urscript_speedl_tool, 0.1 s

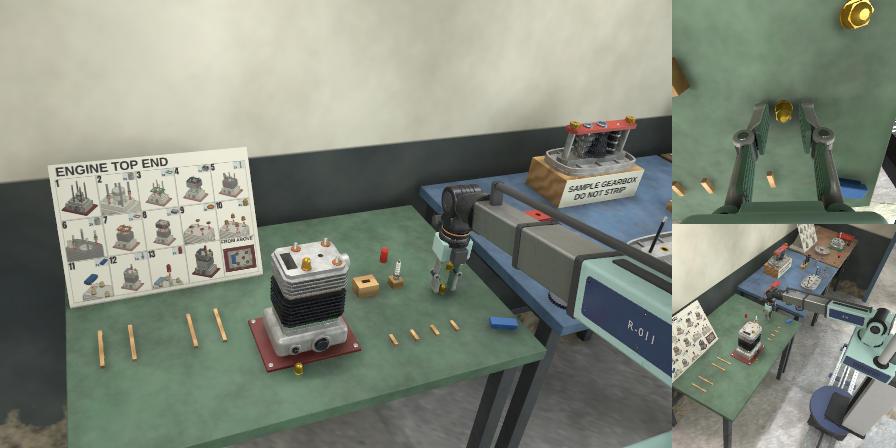R 318 827 1067, 0 100 0, 97 0 25, 30. Base. Camera 850, 4 54 84, 100 -8 0

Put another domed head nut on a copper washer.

speedl(in_tool([-0.003, 0.003, 0.003, 0.00, 0.00, 0.00]), a=5)
rq_move(176)
set_base([0.000, 0.000, 0.00])
